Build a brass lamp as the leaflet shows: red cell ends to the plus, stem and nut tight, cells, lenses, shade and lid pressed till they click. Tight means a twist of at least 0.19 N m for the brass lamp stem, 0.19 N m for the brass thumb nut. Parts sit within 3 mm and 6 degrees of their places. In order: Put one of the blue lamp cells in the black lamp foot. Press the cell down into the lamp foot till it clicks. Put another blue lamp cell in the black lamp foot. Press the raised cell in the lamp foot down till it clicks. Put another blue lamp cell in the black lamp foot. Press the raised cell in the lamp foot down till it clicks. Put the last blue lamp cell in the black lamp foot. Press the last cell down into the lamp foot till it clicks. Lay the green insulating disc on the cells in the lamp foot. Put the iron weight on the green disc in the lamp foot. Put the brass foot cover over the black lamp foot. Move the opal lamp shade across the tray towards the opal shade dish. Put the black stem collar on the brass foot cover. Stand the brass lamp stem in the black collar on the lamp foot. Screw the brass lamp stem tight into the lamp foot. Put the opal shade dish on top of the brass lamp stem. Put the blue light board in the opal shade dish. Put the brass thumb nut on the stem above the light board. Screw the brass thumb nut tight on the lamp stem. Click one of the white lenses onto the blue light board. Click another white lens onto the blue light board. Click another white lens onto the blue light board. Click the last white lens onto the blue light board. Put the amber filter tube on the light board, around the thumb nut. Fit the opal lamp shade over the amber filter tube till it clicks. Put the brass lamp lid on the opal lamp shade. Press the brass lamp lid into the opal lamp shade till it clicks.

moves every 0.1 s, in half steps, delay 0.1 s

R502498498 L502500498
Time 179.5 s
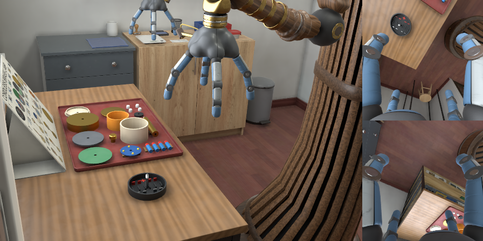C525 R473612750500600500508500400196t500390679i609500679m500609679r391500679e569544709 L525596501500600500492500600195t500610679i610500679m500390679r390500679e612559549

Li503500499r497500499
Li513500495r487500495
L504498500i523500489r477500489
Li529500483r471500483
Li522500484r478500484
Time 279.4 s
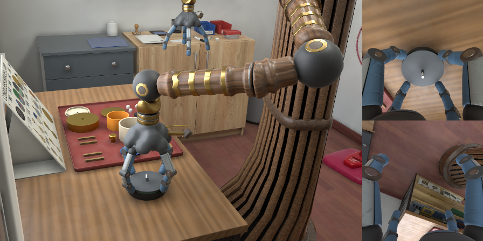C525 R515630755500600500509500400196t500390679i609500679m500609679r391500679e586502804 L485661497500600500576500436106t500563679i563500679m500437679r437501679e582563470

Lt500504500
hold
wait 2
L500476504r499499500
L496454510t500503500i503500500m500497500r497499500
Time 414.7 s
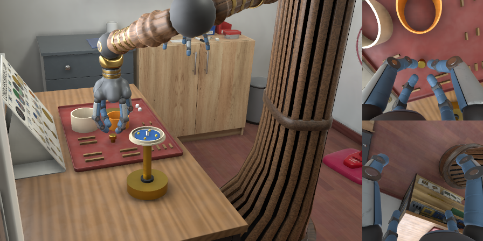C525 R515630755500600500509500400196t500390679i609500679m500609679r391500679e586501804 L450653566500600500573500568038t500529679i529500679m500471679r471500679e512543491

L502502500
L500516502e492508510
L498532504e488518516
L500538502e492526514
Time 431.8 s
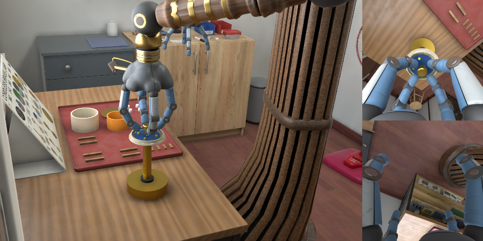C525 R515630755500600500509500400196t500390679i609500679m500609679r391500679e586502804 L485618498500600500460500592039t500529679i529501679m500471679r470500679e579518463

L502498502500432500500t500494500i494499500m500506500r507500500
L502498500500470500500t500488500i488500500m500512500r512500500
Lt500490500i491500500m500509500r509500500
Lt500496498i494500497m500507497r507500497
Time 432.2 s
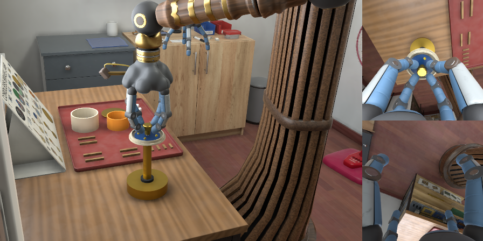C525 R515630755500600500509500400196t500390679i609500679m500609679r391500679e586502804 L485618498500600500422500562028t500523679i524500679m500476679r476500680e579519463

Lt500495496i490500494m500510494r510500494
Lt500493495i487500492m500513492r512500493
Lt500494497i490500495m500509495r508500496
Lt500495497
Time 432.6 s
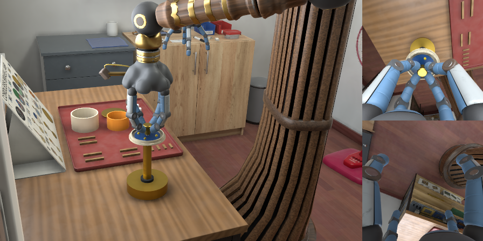C525 R515630754500600500509500400196t500390679i609500679m500609679r391500679e586502804 L485618498500600500422500562021t500520678i521500678m500480678r481500678e579519463

L502498502500526500500
L502500502500564500500m501509495e494496500
L502500502500586500500
L502500500500592500500t500493497i488501494m502511494r510499495e498494500
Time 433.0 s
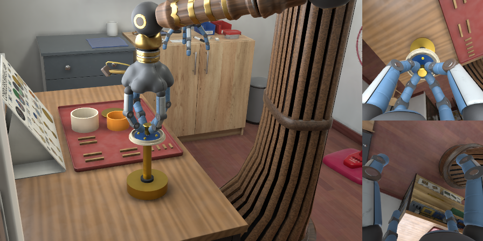C525 R515630754500600500509500400196t500390679i609500679m500609679r391500679e586502804 L485618498500600500446500584021t500520678i521500678m499480678r481501678e579518463

L502500502500592500500t500493496i487501493m502513493r511499494
L502502502500592500500t500492496r512499493e496496500
L502502500500594500500
L502502500500594500500e498494500
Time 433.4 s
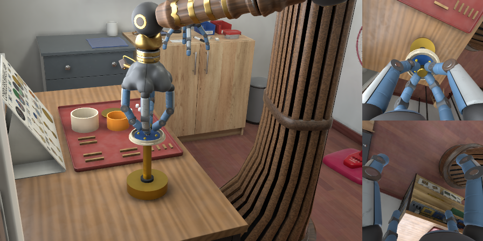C525 R515630755500600500509500400196t500390679i609500679m500609679r391500679e586502804 L485619498500600500514500599020t500519677i521499678m499480678r481500678e578517463

L504500502500592500500i487502493
L504500502500592500500e494496502
L502500500500592500500
L502500500500592500500e498498500
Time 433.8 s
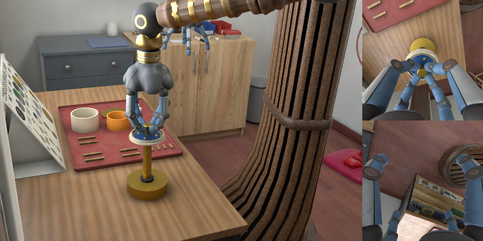C525 R515630755500600500509500400196t500390679i609500679m500609679r391500679e586502804 L485619498500600500576500565020t500519677i520499678m499480678r481500678e578516464

L504500502500592500500
L504500502500594500500e492494502
L502500502500594498500
L502500502500592498500e494496500
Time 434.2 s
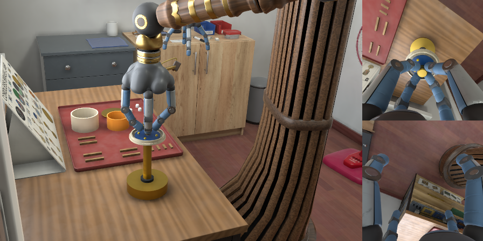C525 R515630755500600500509500400196t500390679i609500679m500609679r391500679e586502804 L485619497500600500600500499020t500519677i520500678m499480678r481500678e578515464

L502500502500592500500m503513493
L504500500500592500500e494496502
L504500502500592500500
L504500502500592500500e498498500
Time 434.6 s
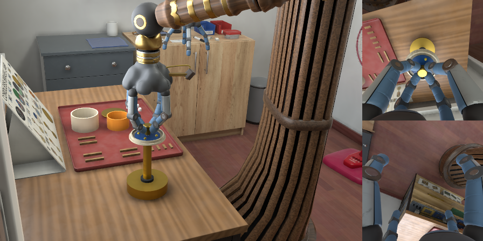C525 R515630755500600500509500400196t500390679i609500679m500609679r391500679e586502804 L485619497500600500575500434020t500520678i520500678m499480678r481501678e578514464

L504500500500592500500m504513493r511498494
L502502500500594500500e496498500
L504500502500594500500
L504500502498592500500e492492502
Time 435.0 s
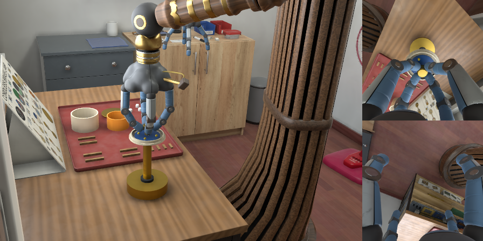C525 R515630755500600500509500400196t500390679i609500679m500609679r391500679e586502804 L484619497500600500513500401020t500520678i520500678m500480678r481500678e577514464

L504500500500592500500
L504500500500592500500
L504500500500592500500e498498500
L504500500500592500500
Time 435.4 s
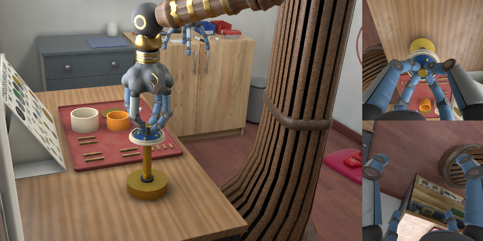C525 R515630755500600500509500400196t500390679i609500679m500609679r391500679e586502804 L484619498500600500445500417020t500520678i520500678m500480678r481500678e577513464

L504500500500592500500e492498502
L504500500500592500500
L502500500500568500500
L502500500500530500500e498496500
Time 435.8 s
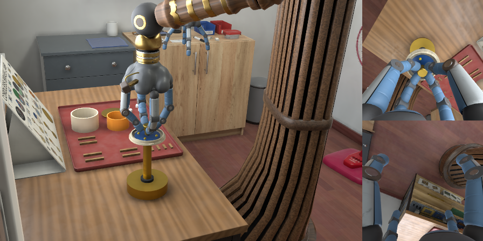C525 R515630755500600500509500400196t500390679i609500679m500609679r391500679e586502804 L484619498500600500404500471020t500520678i521500678m500480678r481500678e577513464

hold
hold
L504500500500506500500t500495497i490502495m502509496r506499497
L504500500500538500500m502508496
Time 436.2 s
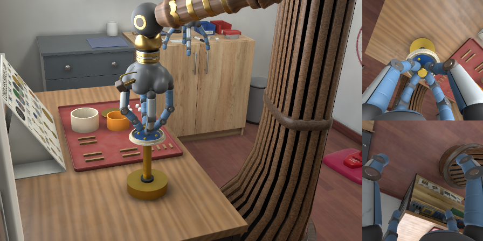C525 R515630755500600500509500400196t500390679i609500679m500609679r391500679e586502804 L484619498500600500402500478020t500520678i521500678m500480678r481500678e577512464

L502500500500574500500t500494497m502509496r507499497e496502500
L502500500500568500500t500493496i489501494m502510495r508499496
L502500500500534500500t500492496i487501494m502512494r510499495
Lt500491496r511499495
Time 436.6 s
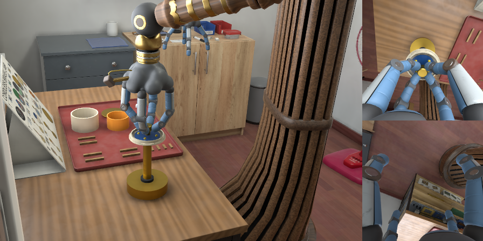C525 R515630755500600500509500400196t500390679i609500679m500609679r391500679e586502804 L485619498500600500402500521020t500520677i521501678m500480678r481500678e577512464

hold
Li487501493
Lt500496498i493501497m501506497r505499498
Lt500500499i499500500m500501500r500500499
Lt500501500i501500500m500499500r499500500
L502500500t500502500i502500500m500499500r498500500
Lt500502500m500498500r498500500
Lt500503500i503500500m500497500r497500500
Lt500506500i506500500m500493500r493500500
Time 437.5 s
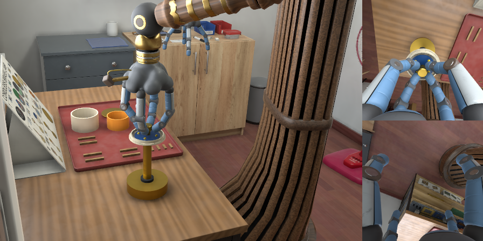C525 R515630755500600500509500400196t500390679i609500679m500609679r391500679e585502804 L485619498500600500402500522025t500523678i523501679m500478678r478500678e577512464

hold
Lt500504501r495500501
hold
Li501500500m500499500
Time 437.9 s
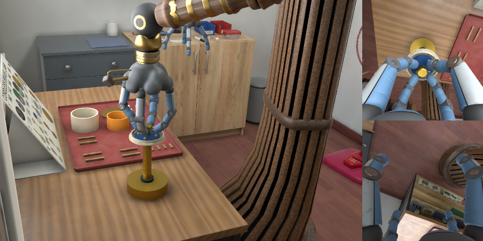C525 R515630755500600500509500400196t500390679i609500679m500609679r391500679e586502804 L485619498500600500402500522038t500529679i529501679m500471678r471500679e577512464

L502496500r499500500
L502496500500478500500e500494500
L502498500500440500500
L502498500500416500500e498500500
L502498500500408500500
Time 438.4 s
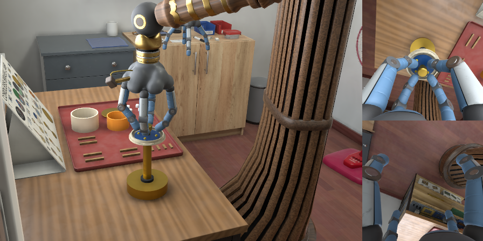C525 R515630755500600500509500400196t500390679i609500679m500609679r391500679e586502804 L485619498500600500400500501039t500529679i529501679m500471678r471500679e577512464

L502498500500408500500e498500500
L502500500500408500500
L502498500498408500500e496502500
L502498500498408500500
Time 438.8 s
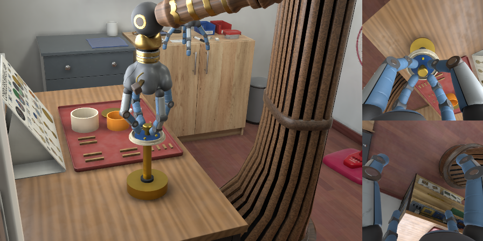C525 R515630755500600500509500400196t500390679i609500679m500609679r391500679e586502804 L485618498500600501424500435039t500529679i529501679m500471678r471500679e577512464

L502498502500408500500e498500500
L504500502500406502500
L502498500500408500500e498500500
L502498500502408500500
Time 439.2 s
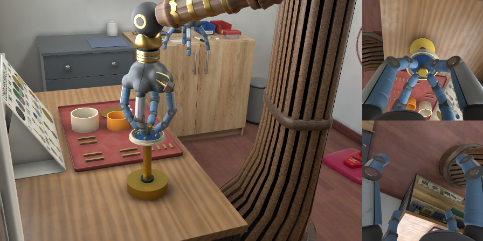C525 R515630755500600500509500400196t500390679i609500679m500609679r391500679e586502804 L485618498500600500486500401039t500529679i529501679m500471678r471500679e577513464

L502500500500408500500e496504500
L502500500500408500500
L502498502500408500500e498498500
L504498500500408500500
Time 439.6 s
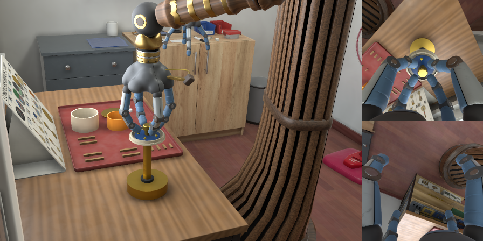C525 R515630755500600500509500400196t500390679i609500679m500609679r391500679e586502804 L485618498500600500554500416039t500529679i529501679m500471678r471500679e577514464

L502498500500408500500e498500500
L502498500500408500500
L502498502500408500500
L502498502500408502500e498506500
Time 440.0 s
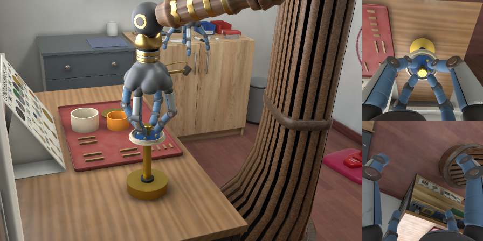C525 R515630755500600500509500400196t500390679i609500679m500609679r391500679e586502804 L485618498500600500596500472039t500529679i529501679m500471678r471500679e577514464

L502500500500408502500
L502500500500408500500e496504500
L502498500502408500500e500498500
L502498500500408502500
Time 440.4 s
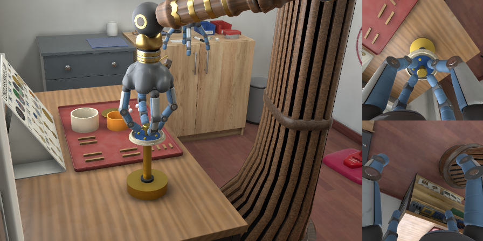C525 R515630755500600500509500400196t500390679i609500679m500609679r391500679e586502804 L485619498500600500591500542039t500529679i529501679m500471678r471500679e578515464

L502498502500406500500
L502498502500408500500e496502500
L502498500500408500500
L502498500500408502500e500504500
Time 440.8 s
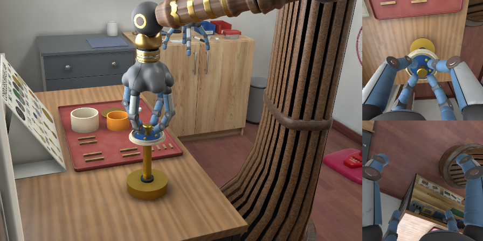C525 R515630755500600500509500400196t500390679i609500679m500609679r391500679e586502804 L485618498500600500541500591039t500529679i529501679m500471678r471500679e578515464

L502500500500408502500
L502500500500408500500e496504500
L502498500500408500500
L502498500500408500500e498504500
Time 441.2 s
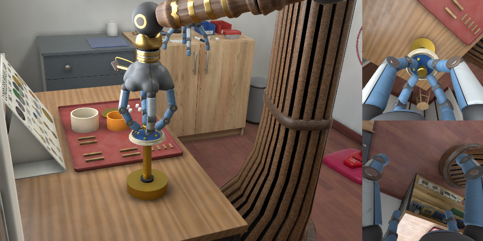C525 R515630755500600500509500400196t500390679i609500679m500609679r391500679e586502804 L485618498500600500471500596039t500529679i529501679m500471678r471500679e578516464

L502500500500414500500t500497500i498499500m500502500r502500500
L502498500500448502500t500491500i492499500m500507500r508500500
L502498500500482502500t500488500i489500500m500511500r512500500
L502500502500498500500t500495500i489500500m500511500r511500500
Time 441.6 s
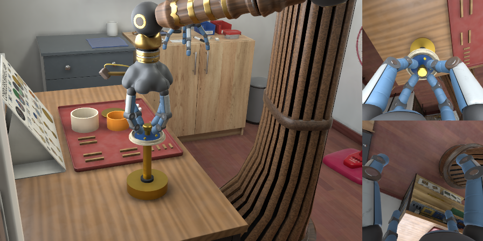C525 R515630755500600500509500400196t500390679i609500679m500609679r391500679e586502804 L485618498500600500423500563033t500526679i527500679m500473679r473500679e579518463

Li495500500m500505500r506500500
L502500500t500496498i496500498m500503498r503500498
Lt500491496i490500494m500508494r509500494
Lt500488494i485500491m500514492r514499491
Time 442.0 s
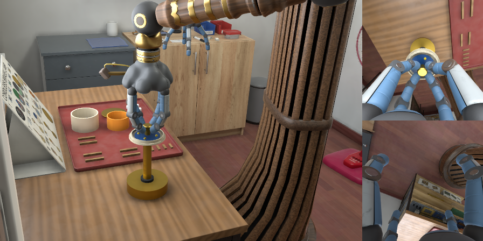C525 R515630755500600500509500400196t500390679i609500679m500609679r391500679e586502804 L485618498500600500422500562023t500521680i521500680m500479680r480501680e579518463

Li485500491m500515492r515500492
Lr514500492
L504498500500506500500
L504500500500540500500e498494500
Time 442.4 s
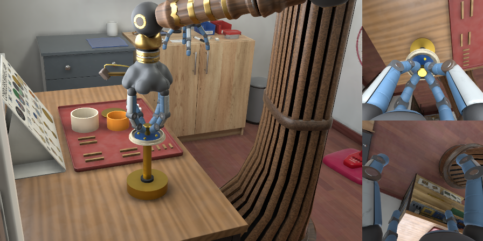C525 R515630755500600500509500400196t500390679i609500679m500609679r391500679e586502804 L484618498500600500422500563020t500519679i520500679m500479678r480500679e579518463

L502500500500576500500
L504500502500590500500e492494502
L504502502500592500500
L504502500500592500500e498496500
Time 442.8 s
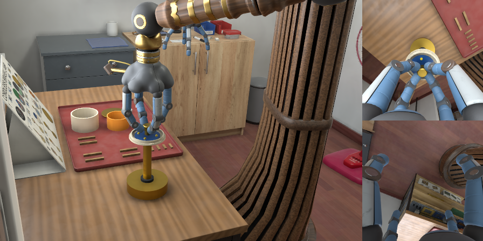C525 R515630755500600500509500400196t500390679i609500679m500609679r391500679e586502804 L485619498500600500460500592020t500519679i520499678m499479678r480501678e578517464

L504502500500592500500i486503493m502514493
L502502500500594500500e496496500
L502502500500594500500
L502502500500592500500e492494502
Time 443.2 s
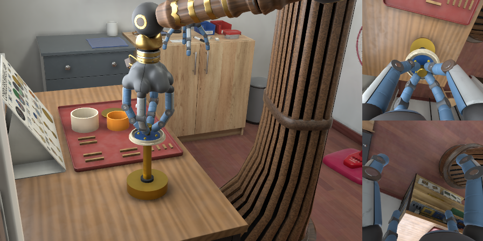C525 R515630755500600500509500400196t500390679i609500679m500609679r391500679e585502804 L485619498500600500530500595020t500519679i520499679m500479678r480501678e578516464

L502502500500592500500
L502502500500592500500
L502502500500592500500e498496500
L502502500500592500500
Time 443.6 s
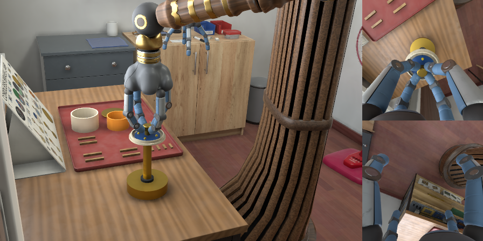C525 R515630755500600500509500400196t500390679i609500679m500609679r391500679e585502804 L485619498500600500585500552020t500519679i520499679m500479678r480501678e578515464

L502502502500592500500e496500500
L502502502500594500500
L502502500500594500500i486503492m502515492r514498493e496498500
L502502500500592500500
